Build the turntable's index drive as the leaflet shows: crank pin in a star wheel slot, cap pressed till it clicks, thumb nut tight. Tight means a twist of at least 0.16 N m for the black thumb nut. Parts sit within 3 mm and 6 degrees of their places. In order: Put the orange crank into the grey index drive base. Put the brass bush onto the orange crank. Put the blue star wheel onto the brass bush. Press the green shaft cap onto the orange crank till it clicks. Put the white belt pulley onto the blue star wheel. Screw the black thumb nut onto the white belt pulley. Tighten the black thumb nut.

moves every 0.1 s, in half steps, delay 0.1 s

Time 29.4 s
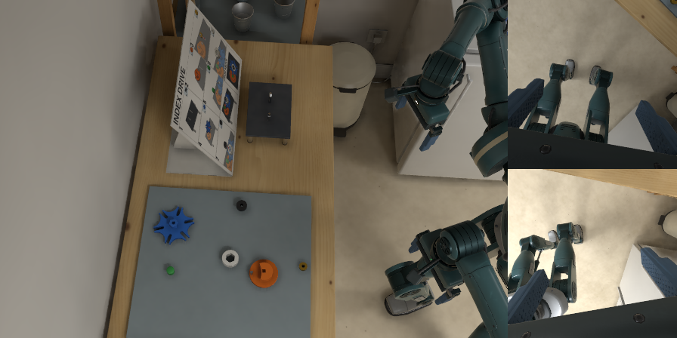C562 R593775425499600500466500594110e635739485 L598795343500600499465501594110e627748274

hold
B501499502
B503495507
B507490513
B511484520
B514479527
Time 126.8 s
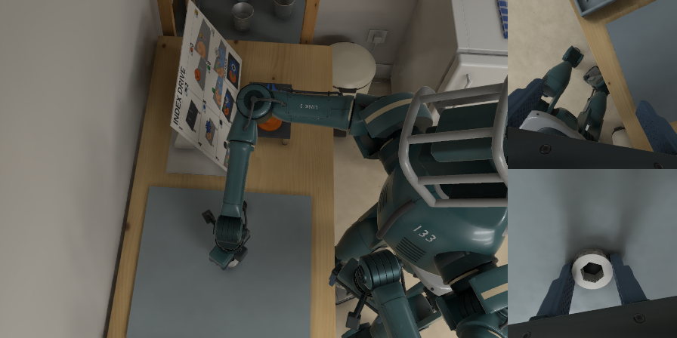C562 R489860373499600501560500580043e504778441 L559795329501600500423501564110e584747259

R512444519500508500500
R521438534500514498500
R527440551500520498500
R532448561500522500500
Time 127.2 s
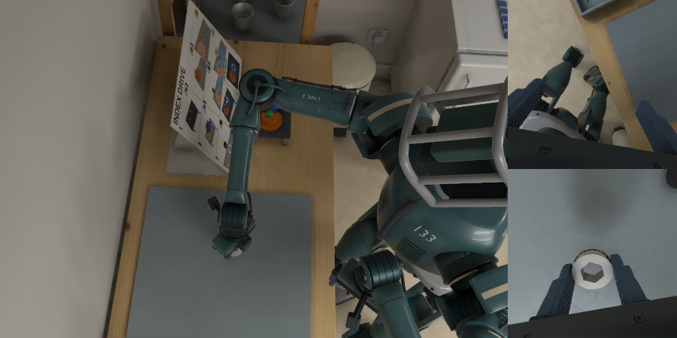C562 R492849378499600500566501575043e505771447 L559795329501600500423501564110e584747259

R536456570502524500500
R533464575502524498500
R528474581500526498500
R526482585500526498500
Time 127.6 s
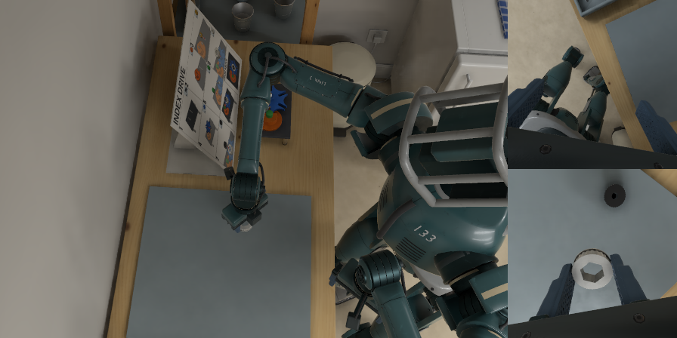C562 R499840393499600501578500563043e511767462 L559795329501600500423501564110e584747259

R524484585500526500500
R524484585502526500500
R524484585502526500500
R522484586502524498500
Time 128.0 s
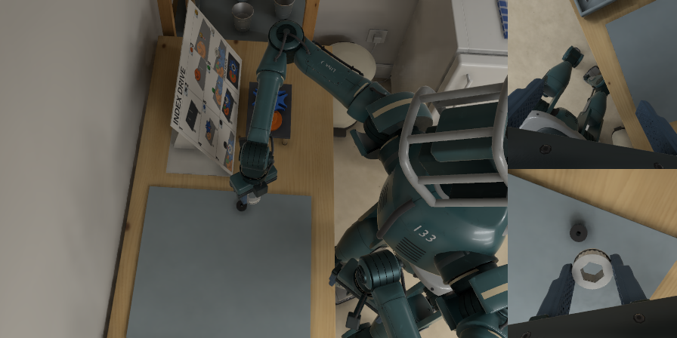C562 R504836411499600501588501547043e522767480 L559795329501600500423501564110e584747259

R520488588500524498500
R518494588500524500500
R520496588500524500500
R520494586502522500500
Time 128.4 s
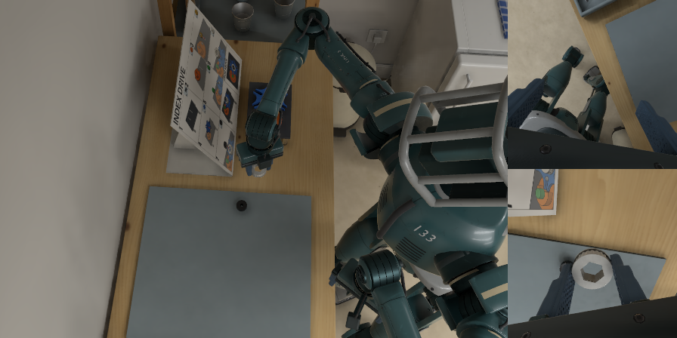C562 R508834430499600501595500531043e539771495 L559795329501600500423501564110e584747259

R518496588502522500500
R518498590502524500500e594534529
R518498590500522498500
R516498588500520500500
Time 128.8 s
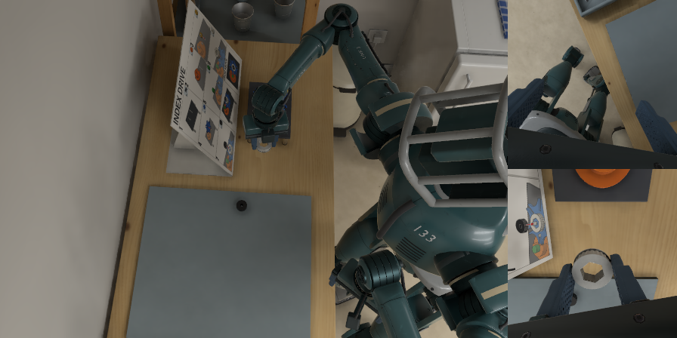C562 R512833448499600501599500514043e559777504 L559795329501600500423501564110e584747259

R514500590500518500500
R513500592502516500500e576526503
R515502594502516498500
R515504592500516500500
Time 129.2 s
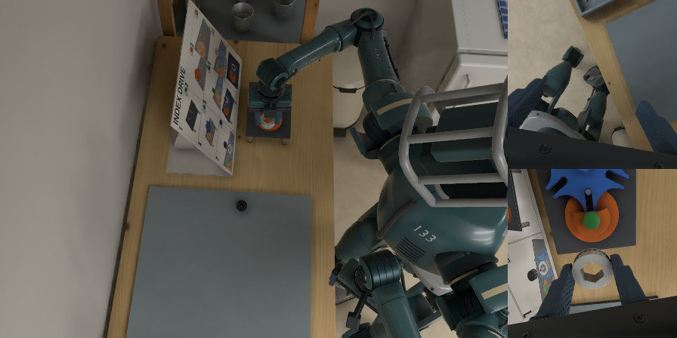C562 R514833467500600501600500502043e576783506 L559795329501600500423501564110e584747259

R513506592500512500500e555514495
R510504587502508500500
R507506575
R506510561502504500500e520506496
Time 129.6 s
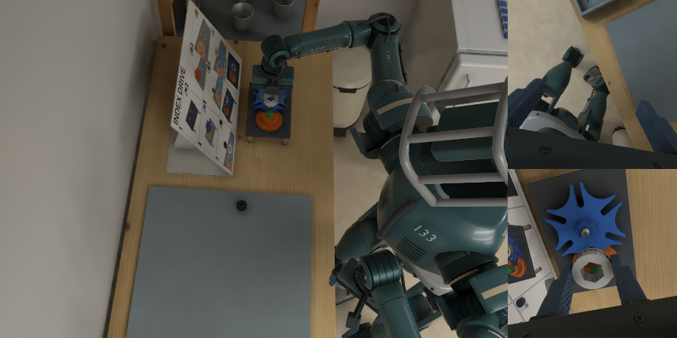C562 R517834486500600501600500494043e588786506 L559795329501600500423501564110e584747259

R502516538
R500518518
R499512506
hold
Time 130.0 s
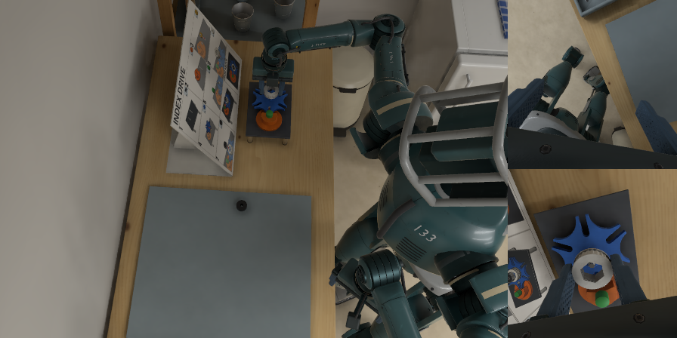C562 R517837493500600502600500493043e591787505 L559795329501600500423501564110e584747259

hold
R500504498
R500508498
R500510500
R500510500
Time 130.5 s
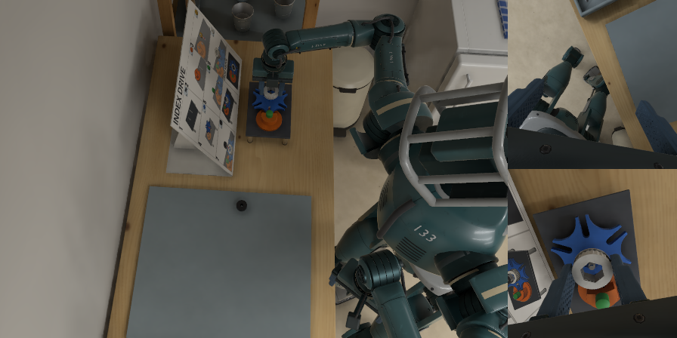C562 R517838493500600502600500493043e591787505 L559795329501600500423501564110e584747259

R498508500
R498508500
hold
hold
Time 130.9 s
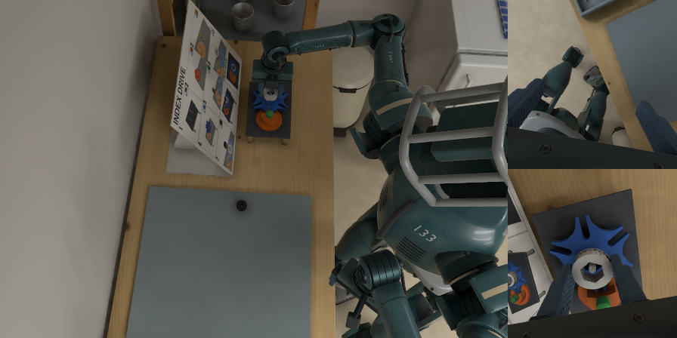C562 R517840493500600502600500493043e591787505 L559795329501600500423501564110e584747259

hold
R500502498
R500506498
R500508498
R500508500
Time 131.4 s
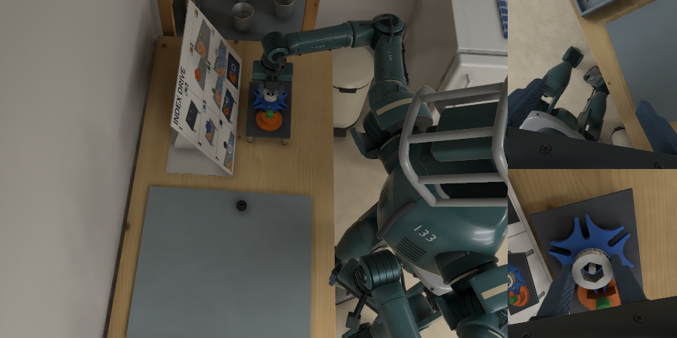C562 R517841492500600502600500493043e591787505 L559795329501600500423501564110e584747259

R500508500
R500506500
R500504500
hold
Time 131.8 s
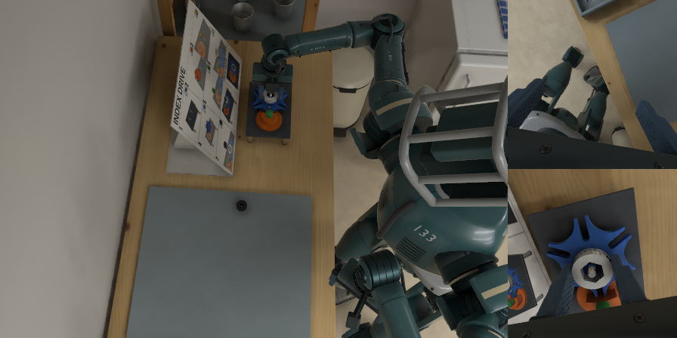C562 R517843492500600502600500493043e591786505 L559795329501600500423501564110e584747259

hold
hold
R500502500
R500506500
R500510500
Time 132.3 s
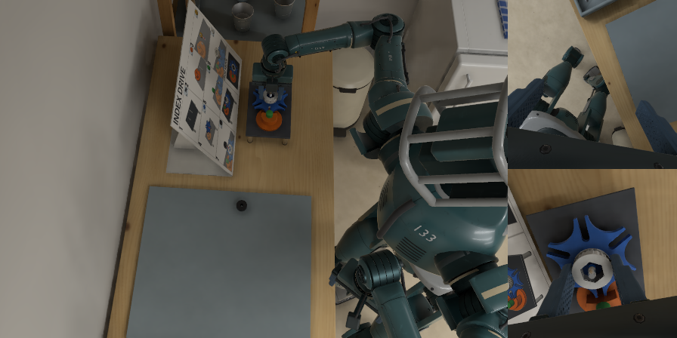C562 R517843492500600502600500493043e591786505 L559795329501600500423501564110e584747259

R500510500e500508500
R500510500
R500508500
hold
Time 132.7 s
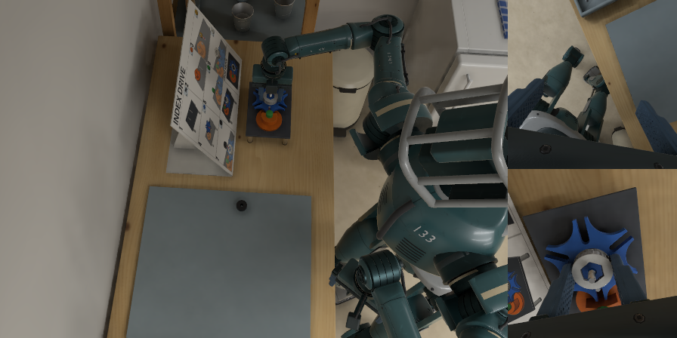C562 R517845492500600502600500493043e591787505 L559795329501600500423501564110e584748259

hold
hold
R500504500500500500514
R500502500500500500513
R498500500
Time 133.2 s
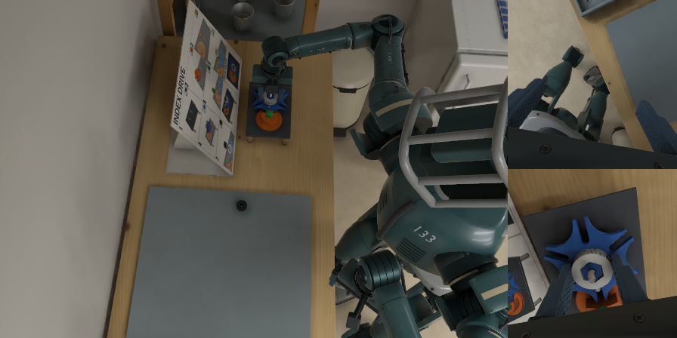C562 R517845492500600502600500493049e591787505 L559795329501600500423501564110e584747259

hold
hold
hold
R500490500
R500478500
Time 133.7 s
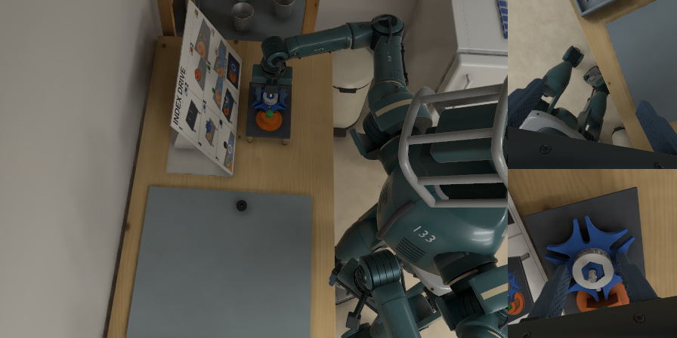C562 R517845492500600502600500493056e591787505 L559795329501600500423501564110e584747259

R500464498
R500458496500500500503
R498468480e492502499
R498484460500500500496
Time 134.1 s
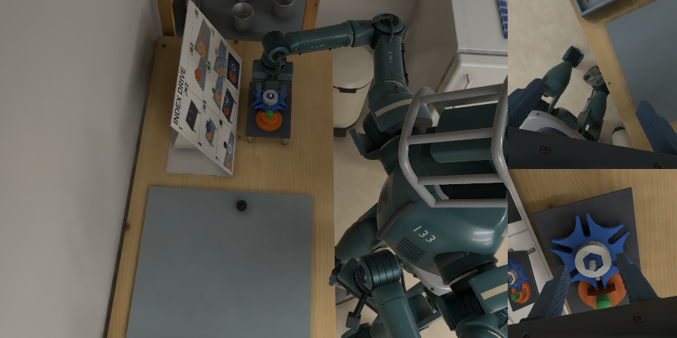C562 R517838492500600502600500493056e591786506 L559795329501600500423501564110e584747259

R497496449
R499502450498498498497
R498502456
R497500464e484502502
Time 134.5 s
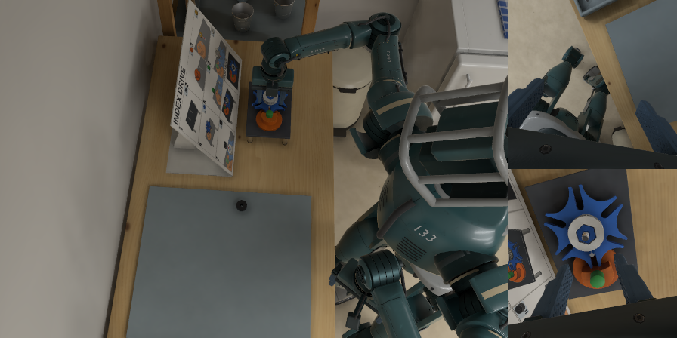C562 R517836483500600502600500493050e588786506 L559795329501600500423501564110e584747259

R498500474
R498500482
hold
R500500498
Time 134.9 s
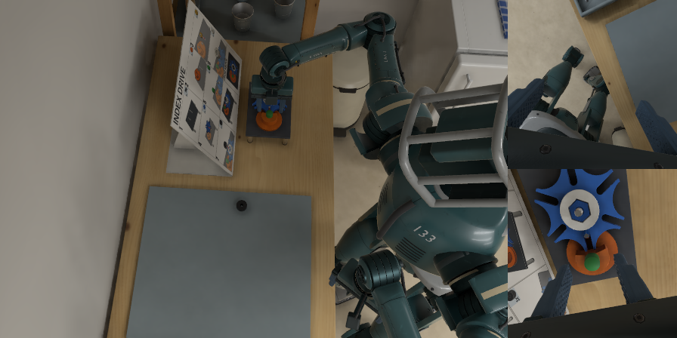C562 R516836477500600501600500494050e585786506 L559795329501600500423501564110e584747259

hold
hold
R498500484500494500500
R495500465500486500503
R493500445500476500500
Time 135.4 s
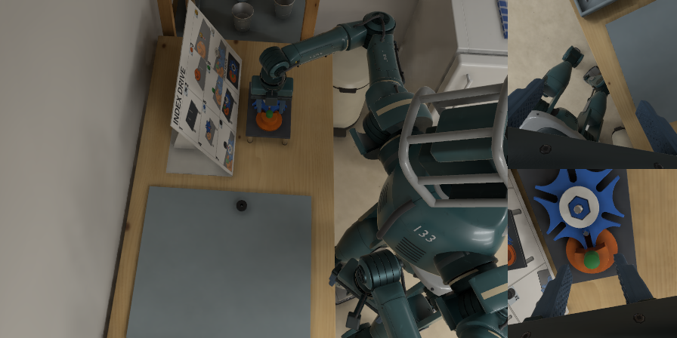C562 R516836476500600501600500495050e584786506 L559795329501600500423501564110e584747259

R492500431500470500495
R493498423500468500500
R491498425500468500500e438488496
R488500431500466500500
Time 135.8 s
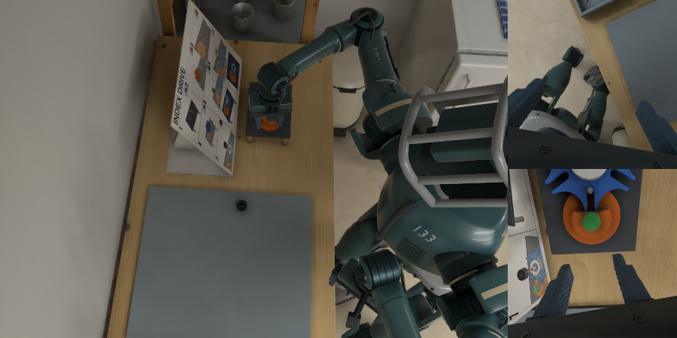C562 R515836462500600501599500515048e575782506 L559795329501600500423501564110e584747259

R484504436500466502500
R486508438500466500500
R486508438500468500500
R484506440498468500500
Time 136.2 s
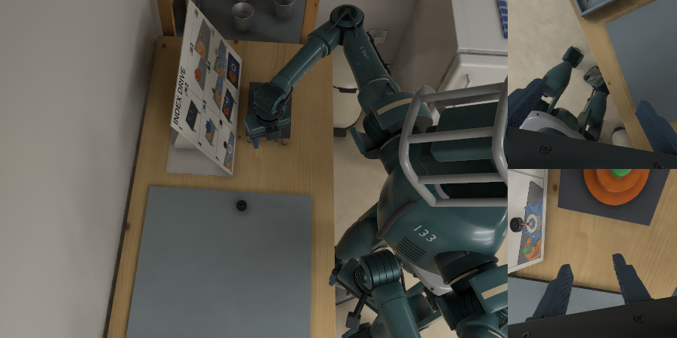C562 R512837448500600502592500538048e561778504 L559795329501600500423501564110e584747259

R484506440498468500500
R486506440498466500500
R486508440500466500500
R481508446500468500500
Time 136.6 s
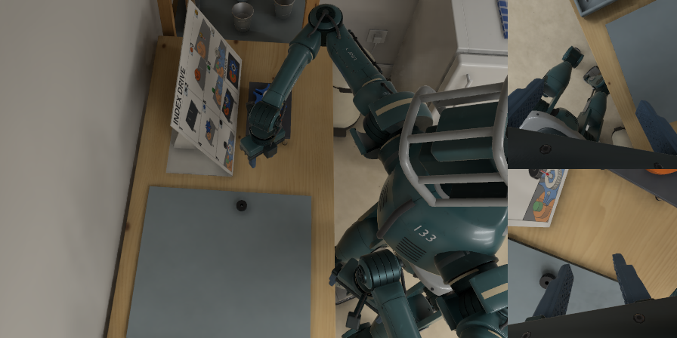C562 R509838436499600501581500559048e547773499 L559795329501600500423501564110e584747259

R479512450500468500500
R475516449498466500500
R473520449498466500500
R470522451500468502500
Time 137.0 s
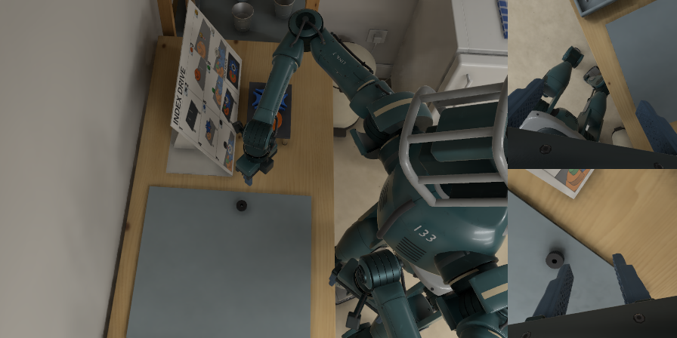C562 R505841424499600501564499576048e534770491 L559795329501600500423501564110e584747259

R470522455500468502500
R474522461500472500500e459492462
R477524468500478500500
R480520476498484500500
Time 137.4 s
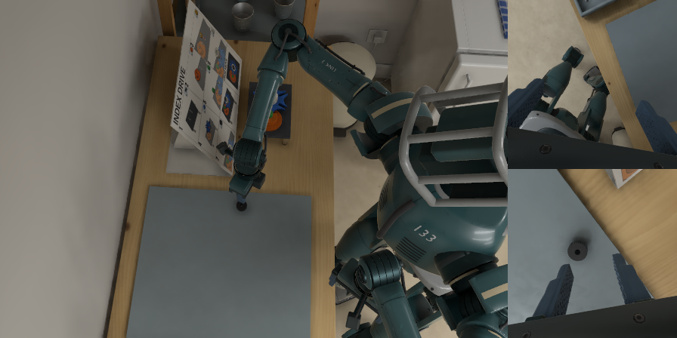C562 R499846415499600501546499589048e524769482 L559795329501600500423501564110e584747259

R487516485498488500500
R493508493
hold
hold
